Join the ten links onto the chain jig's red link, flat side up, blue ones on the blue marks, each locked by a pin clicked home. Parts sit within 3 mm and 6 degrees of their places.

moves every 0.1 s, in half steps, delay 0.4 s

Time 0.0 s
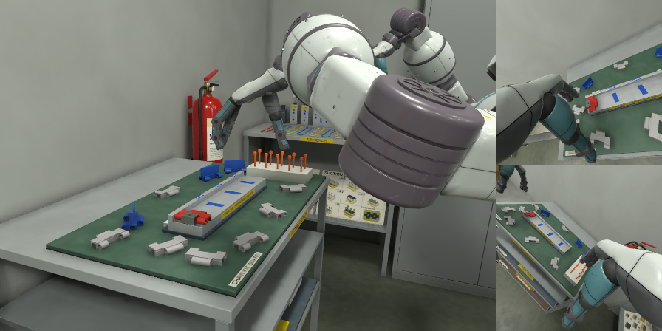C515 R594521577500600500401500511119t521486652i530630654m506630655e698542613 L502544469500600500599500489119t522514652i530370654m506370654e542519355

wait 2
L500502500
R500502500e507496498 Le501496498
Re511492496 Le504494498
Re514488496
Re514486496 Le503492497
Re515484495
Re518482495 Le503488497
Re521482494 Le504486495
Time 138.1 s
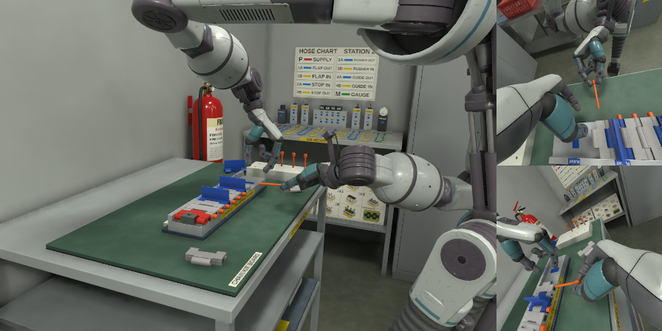C515 R529587522415543530541521589000t522545652i524572654m508555579e666587516 L509576544469595489405470508020t521470653i522413655m509446593e456468466

hold
L500500500
hold
R497500500 L502502501498506499500
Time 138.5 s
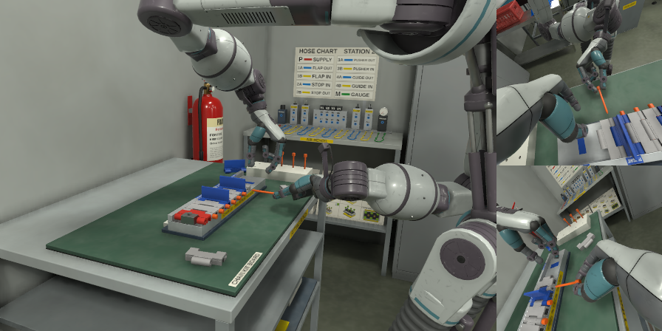C515 R525592521414540531542523588000t522545652i524572654m508555579e664588514 L510577545470595491406472520020t521470653i522413655m509446593e457469470

R493500502500498500500 L506502502498516496500
R489500504 L509504505497526495500
R488500505 L512504508497534495500e513504533
R485500505 L516504512495538493500e517504541
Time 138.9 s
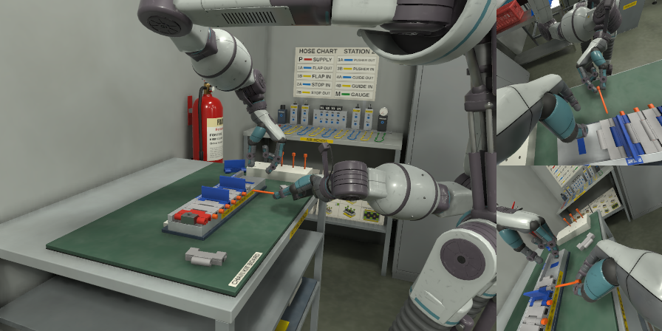C515 R525592521414540531542523588000t522545652i524572654m508555579e664588514 L510577545470595491406472520020t521470653i522413655m509446593e457469470

R482500508 L518504513495538493500e517506541
R478500510 L519506512495538493500e520510541
R471498512 L518506510495538493500e521508540
R465498512 L518504513497538495500
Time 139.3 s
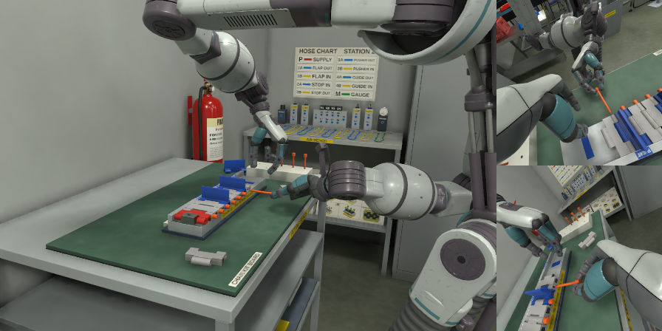C515 R522592522413540530541523588000t522545652i524572654m508555579e663588514 L512578546473596495411477539020t521470653i522413655m509446593e458471474

R465502512 L521508513495536493500
R472500510t501504499i500496499 L521508513495538493500
R484498510t500501500i500499500e484500510 L519506514495538493500
R493500505t500499500i500501500 L521506513497538495500e525502541
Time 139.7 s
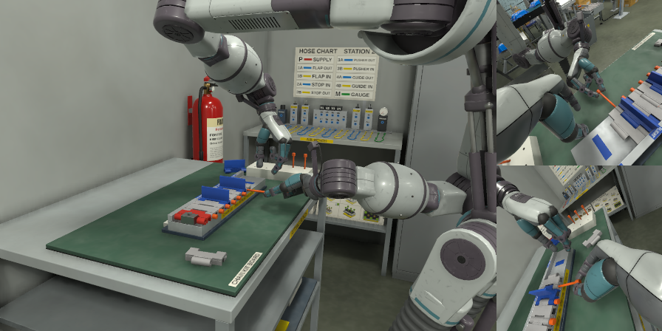C515 R517592524413540530541523588000t522545652i524572654m508555579e658588515 L516579549477597499424483562020t521470653i522413655m509446593e462472482

R495502503 L521506513495538496500
Rt500499500i500501500 L519504514497538495500
R503502500t501498500i500501500 L521508513495538493500
Rt500494500i499506500m500500502 L521508513495538493500e526506537
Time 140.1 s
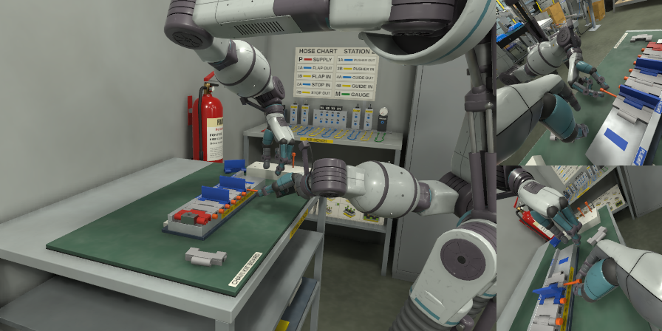C515 R512592526413540530541523588000t521544653i524573655m508555579e653588515 L521580552483599501443489581020t521470653i522413655m509446593e466475490

R504500498t500493500i499506500m500497505 L519506514495538493500e526502537
R518500492i499506500m500499508 L519508514497538495500e526502534
R543502482m500500505 L518508513497536495500e525504532
R546500481t501498500m500500504 L519508514497536495500e526504531
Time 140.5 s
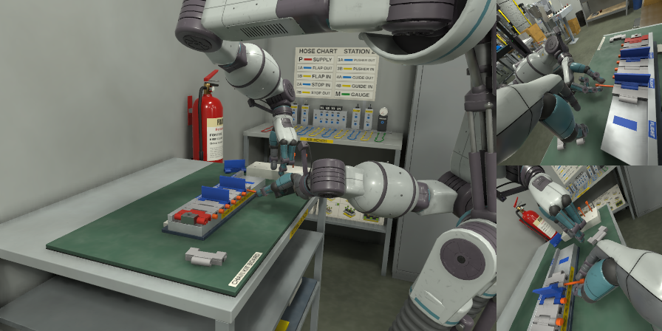C515 R512592526413540530541523588001t521543653i524574655m508555579e653588516 L524582554488599503464493593020t521470653i522413655m509446593e471476498

R526500488m500502505 L521508513495538493500e525504530
L519512512495538493500e526506528
Rm500502504 L514518512495538493500e524508527
Rm500500503 L512526511497532495500e521512521
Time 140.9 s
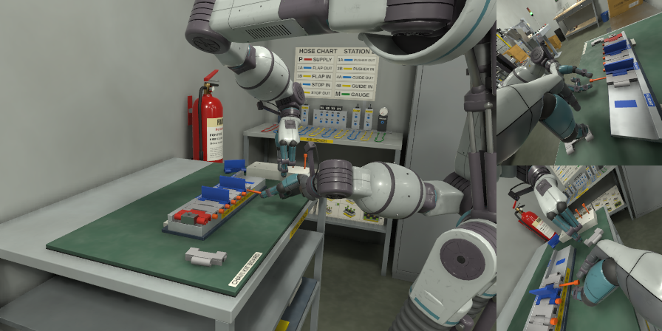C515 R516592524413540530541523588010t521537653i523580655m509553586e657588515 L528583557493600503490497599020t521470653i522413655m509446593e476477505

R500500500 L510534506500520497500e518518516
L507530504
hold
L500504500500500500500
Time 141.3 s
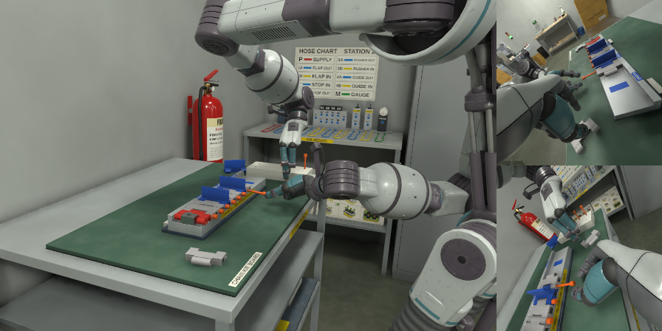C515 R519592523413540530541523588012t522535653i523581655m509555591e660588515 L533586560500600500520500598020t521470653i522413655m509446593e481478510

L500500500
hold
R503500500 L502512501
R507500498 L500532500
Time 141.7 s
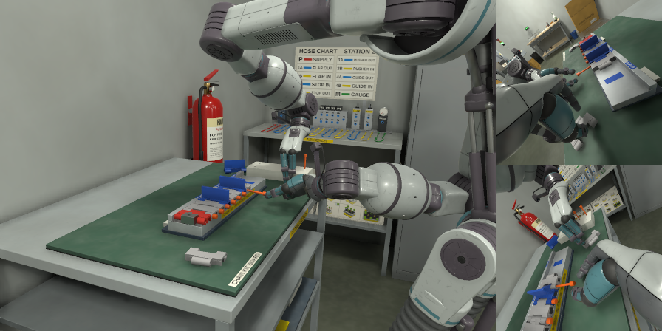C515 R520592523413540530541523588012t522535653i523581655m509554592e660588515 L534591561501600500526500597020t521470653i522413655m509446593e484482513

R505498488500498500500 L500542500t500495500i500503500
R496494478498492499500 L499532502t500494500i501505500
R487492475500490497500 L500514500500498500500t500494500
R485494484 L500504500500492500500t500495500i501505500
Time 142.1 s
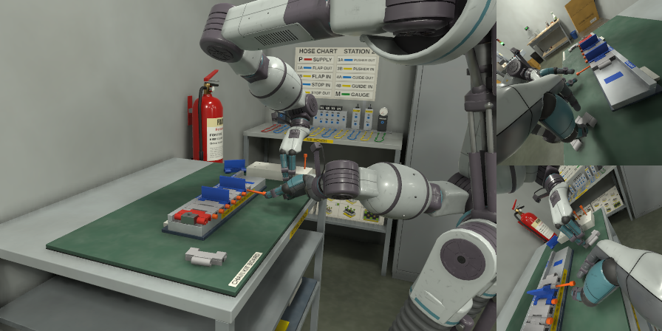C515 R520592523413540530541523588012t522535653i523581655m509554592e660588515 L534593561501600500526500597020t521470653i522413655m509446593e484482513

R483498495 L500502500500488500500t500496500i500505500
R476496506e478500510 L500502500500488500500t500496500e498498499
R471496512 L500500500500490500500t500499499i500501499
R470496513 Lt500495498i500503499m500500498
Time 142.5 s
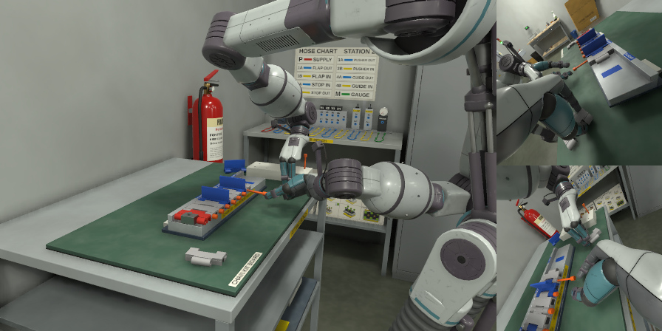C515 R519591519413541526537523590012t522535653i523581655m509554592e660588514 L534598561501600499525501597012t522465653i523417655m509446593e485487513

R470498513500498500500 Lt501492498i501507498m500501496
R467498513i500501501 L500498500t501491498i501508498
R461498517 L499494502i501508498m500500496
R460500515e468496509 L497488500i501508498m500500496
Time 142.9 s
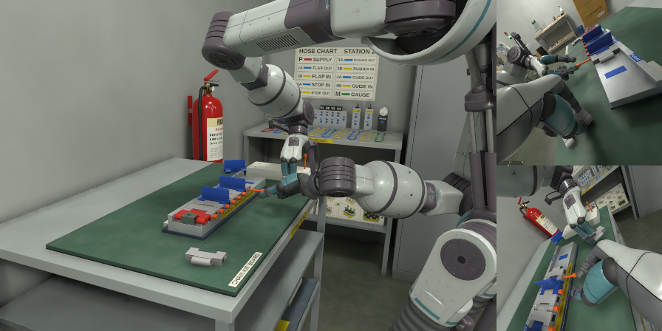C515 R514591519413541526537523590012t522535653i523581654m509554592e655588515 L534598561501600499517501599010t521463653i523420655m509446593e485487513

R463502515e471496512 L497476500m500500496
R466500515e472496510 L499460502m500500496
R474500512 L500462500500500500500
L500478500i501508498m500500496
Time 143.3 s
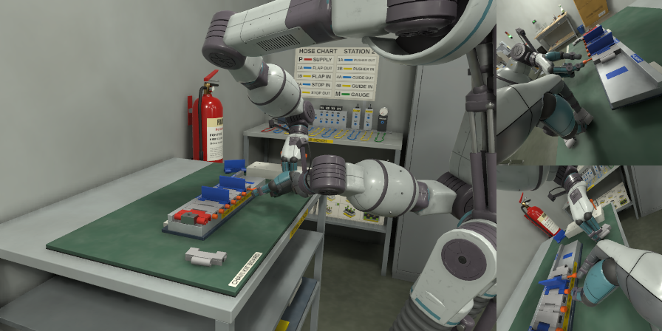C515 R509590522413542526537523590012t522535653i523580655m509554592e651588515 L535597561501600499517500599007t522461653i523421654m509446588e485487513

hold
Lm500500497
Lm500499498
Ri500501500
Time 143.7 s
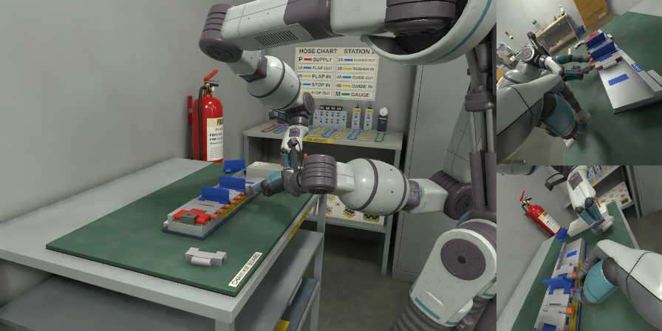C515 R505591523413542526538523590012t522535653i523581655m509554593e646588516 L534590561500600500517500599007t522461653i523421654m509446583e483482512

hold
L497502500m500499499
hold
hold
L497502500t501493498i501507498
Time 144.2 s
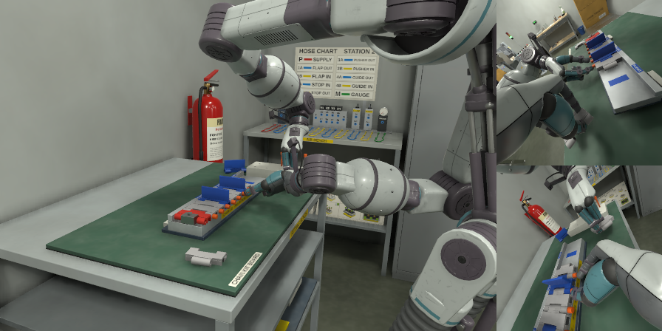C515 R505591523413542526538523590012t522535653i523581655m509554593e646588516 L534590561500600500517500599008t522461653i523421654m509446580e483482512

Lt500496499i500504499
L497500500500498500500t500497499i500503499m500500502
L487488499500490500500i500503500m500501503
R492500503i500501501 L476476497500480500500m500501504
R510500495 L459470496500470500500
R528496490500498500500t499500501i500500501 L450472493500464497500e462486459
R542484497502492489500i500497499 L440474493500462497500t501495499i501505498e459486453
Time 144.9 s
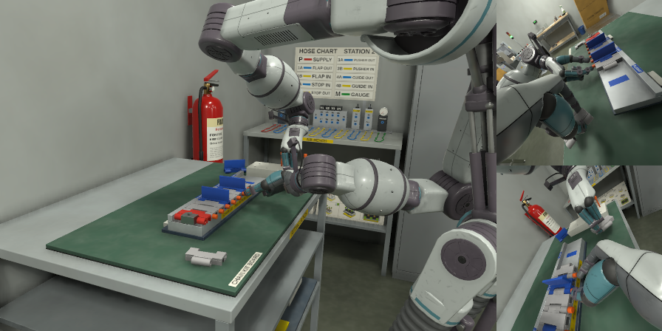C515 R505591523413542526538523590012t522535653i523581655m509555593e646588516 L534590561500600500516500599009t521462653i523421654m509444579e483482512

R546468511506486478500t500504499i501493498m500500499 L437474493500462500500i501506498m500500499e459486450
R537462530507482471500t500502500i500498500m500500501 L436474491500460500500t501494499e460488449
R527470545506482468500 L433474492500460500500m500499498
R518474556508480467500m500500501e502478574 L430474492500462500500m500499498
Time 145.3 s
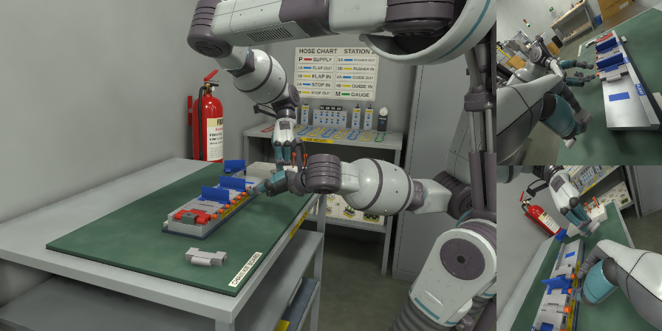C515 R508590522413543525537523590013t522535653i523581656m509555593e649588515 L525584560501600500494500600009t521462653i523420655m509445583e477480505

R515478559508480467500e498474578 L430476492500462500500t500496499i500504499
R514478563508480470500e496472577 L431476490498462499500m500500501
R513480564506482468500e495472573 L433476492498462499500
R513480567508482467500e491468574 L433474492500462500500t501495499m500501502
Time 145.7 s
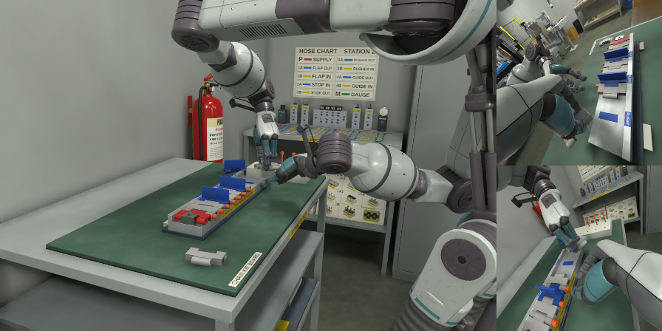C515 R516584529421559517529512595009t521537653i523579655m509554593e653586525 L512579558500600500466500594008t521462653i523421654m509445581e469477495

R509480569508480467500e489464573 L432472493502460501500
R509484569508480467500e492462573 L434476490500460500500t501496499i501503499
R509482569506482468500e490460571 L434478490500462500500m500500501
R510480570506482468500 L438478491500462500500t500495499i500504499
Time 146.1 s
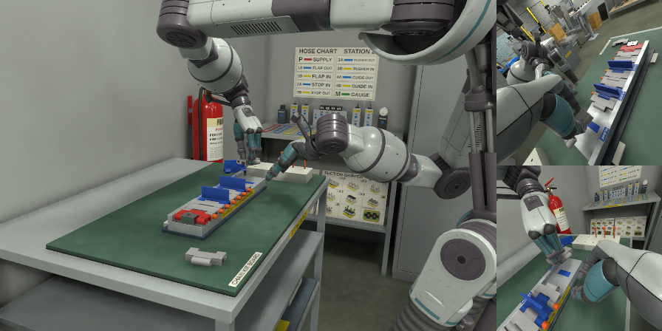C515 R519581542434575511517501599010t521537653i523579655m509554593e652580540 L498574556501600499442501581009t521462653i523421654m509445582e463475484

R512482569508480467500 L443478492500464500500
R510482570508480467500 L454482494501472498500
R509484569506482468500e489450565 L467486495501480498500t500496499
R509484569506482468500 L489496498500480500500e493494481
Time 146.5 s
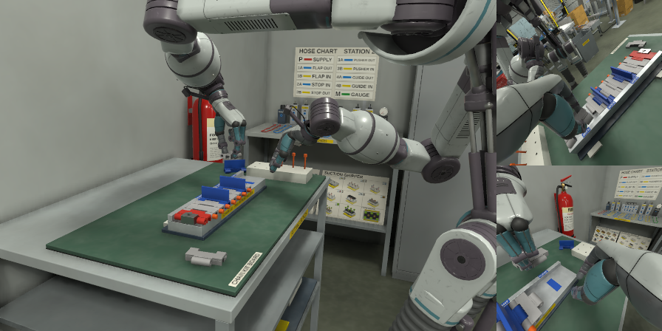C515 R521578556452587508503493600010t521537653i523579655m509554593e650573555 L484569554500600500421500562009t522462653i524420654m509445583e458473474

R509484569506480468500 L506502500502474501500e493494478
R509484569506480468500 L521508500502468501500t501496499
R510484567509482468500 L528508498500464500500
R508486563508482467500 L532512496500462500500t501495499i501505499
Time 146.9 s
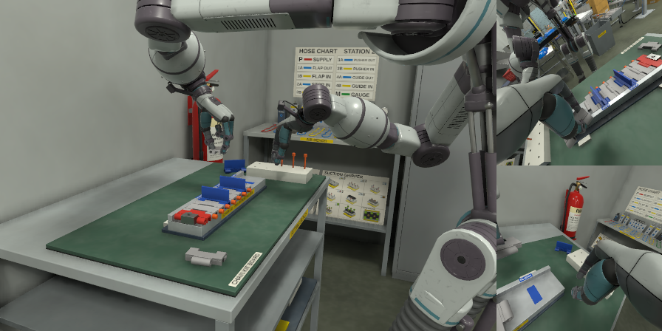C515 R524575570472596507487489599010t521537653i523579655m509554593e648563569 L475566553501600500411501545008t521462653i523420654m509445583e456473466

R507486565506480468500 L534512498501460498500t501494499i501506499m500500498e488502463
R507486565506480468500 L534510498501460498500t501493499i501507499m500499497e489498461
R508490563508480470500 L537510498501460498500t501492498i501508498e490500462
R507490562508482470500 L537510498503460500500t501491498i501509498m500499498e492500461
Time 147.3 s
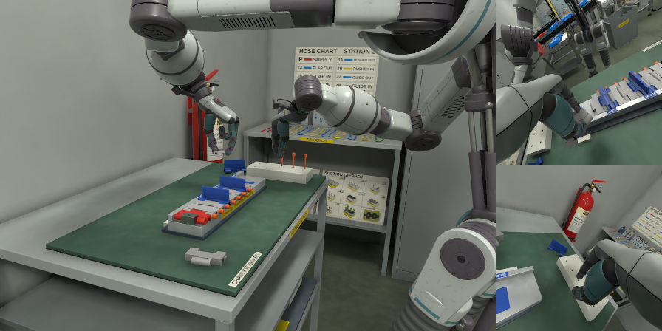C515 R527572584494599511471488595010t521537653i523579655m509554593e646552580 L480567553500600499403500523008t522462653i523420654m509445583e454473461

R508496558506482468500 L537512498501460498500m500500498e493500462
R509502553508482467500 L538514496501462498500e493500465
R506504551508482470500 L537512498501462498500e495496466
R505520539504488480500 L537514498501460498500e495494469
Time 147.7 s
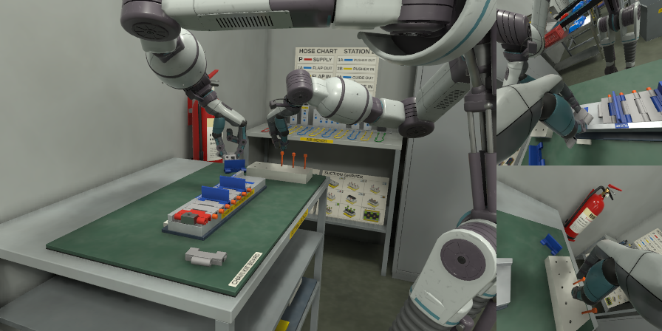C515 R529569598515597517456491589010t521537653i523579655m509554593e643543588 L487570553499600499400499494008t522461653i523421655m509444580e452473454

R505526528502494491500 L537512498503460500500e495492472
R505522512 L537514498503460500500e496490478
L535514496503460500500e497484482
L531518495503460500500e499478489
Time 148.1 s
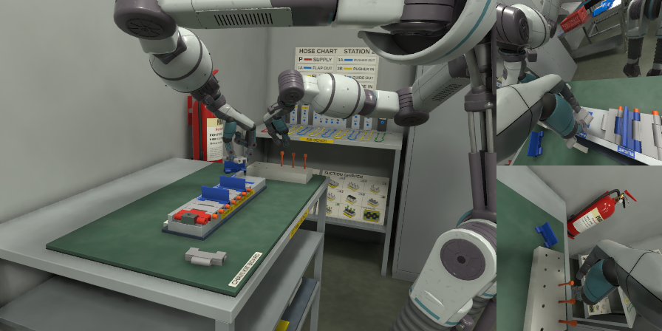C515 R531569608532592524445498584010t521537653i523579655m509554593e640534594 L494572552500600499404499470008t522461653i523421655m509444579e451472448

L529524494503464500500e500476497
L521532492501474498500
L511534491501486498500e500512497
L504524493e498516493
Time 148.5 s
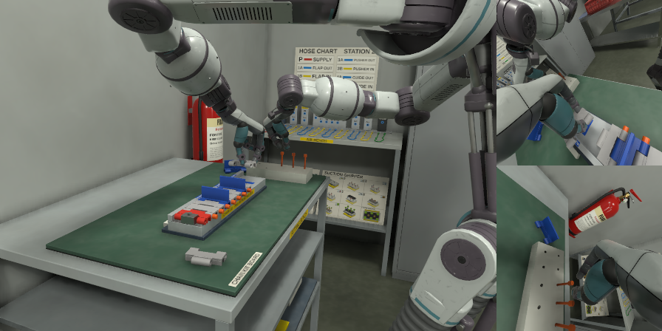C515 R532573612535590526443499582010t521537653i523579655m509554593e641534594 L502576552500600499419499441008t522461653i523421655m509445579e451470444

Lt500494499i501506499e500510494
Lt500496499i501504499m500500501
Lm500500503
Lm500501504
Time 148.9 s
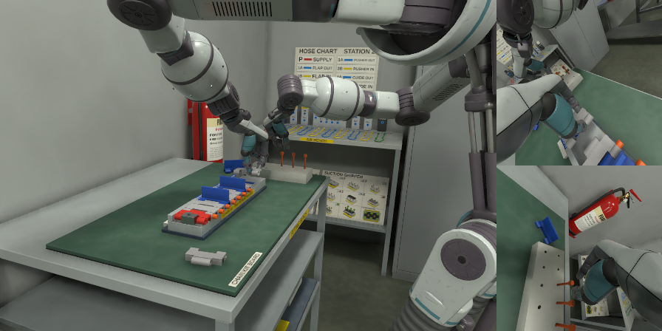C515 R532573612535590526443499582010t521537653i523579655m509554593e641534594 L505582550500600500430500429008t522461653i523421655m509445579e451468444

hold
L500500500
R500502500
hold
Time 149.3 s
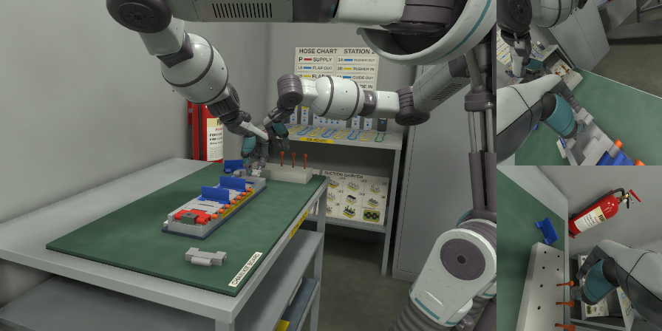C515 R532573612535590526443499582010t521537653i523579655m509554593e641533594 L505582550500600500430500429009t521462653i524421655m509445580e451469443

hold
hold
R500518503 L498508499
R502534504t500502500i501496500 L497520500499502502500
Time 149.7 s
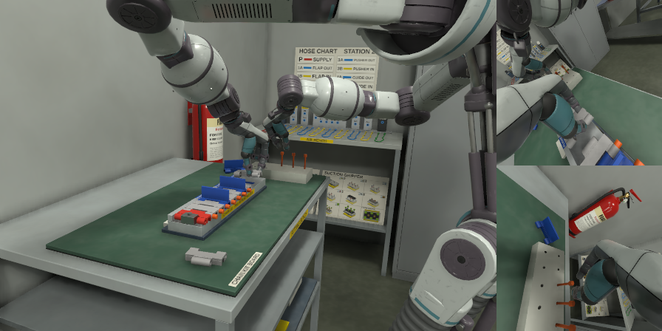C515 R532573612535590526443499582010t521537653i523579655m509554593e641534594 L505582550500600500430500429008t521462653i524421655m509446583e451469443

R502536501t500506500i501493500 L497530500
R499518502i501493500 L499528502
R499506502t500505500i501493500 L499524502
Rt500505500i501493500 L500518500t501497499i500503499m500500501
Rt500502499i500496498 L500510500t500499500i500501500
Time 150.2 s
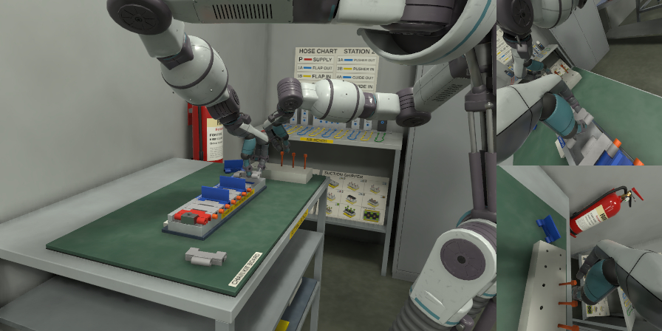C515 R532577612535590525443499582009t521537653i523578655m509554593e642535593 L505584550500600500429500429008t521462653i524421655m509446583e451470444

Rt501505498i501493497m500500497 L498502499t500501500i500499500m500500499
Rt501509497i501491496m500499496 Lm500500499
Rt502510497 L500498500499500502500t500501500i500499500
R500498500t501510497i501491497m500500496 L504496501489500509500t500501500i500499500e503482530
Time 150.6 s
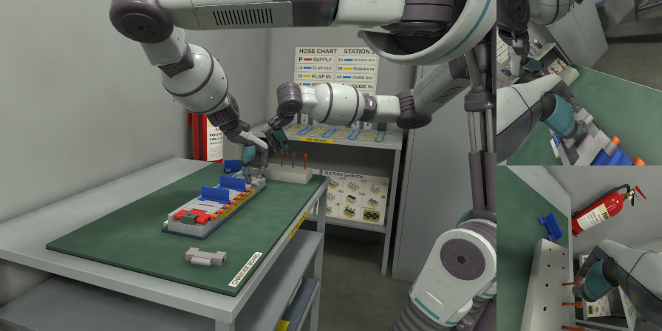C515 R532579612535590526443499582000t521542654i524571656m509554593e642536593 L505590550500600500429500430008t521462653i524420655m509446583e451474445

R500494500m500500496 L507494504479500521500t500503500i500497500e509476550
R502482501m500500496 L509492508473500527500e513476564
R502464501t502509498m500500496 L506490508472500529500e516482567
R501446498 L503492500472500529500t500502500i499500500m500500504e516488564
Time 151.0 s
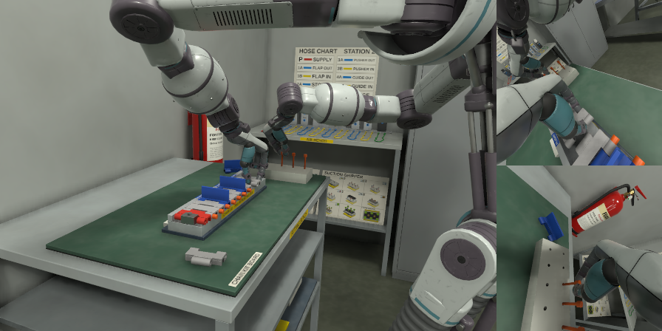C515 R532579612535590526443499582000t521543653i524570655m509554590e642536593 L505590550499600500429499430010t521463653i524419655m509446582e451474445

R500430497499500502500m500500496e494472516 L501492493475500529500i499501500m500500506e518484561
R505438486498506511500e508484509 L498494487483500520500m499500507
R512460471496514523500m500500496 L493500483i500501500m500501504
R516488458493520529500 L488504487m500500503
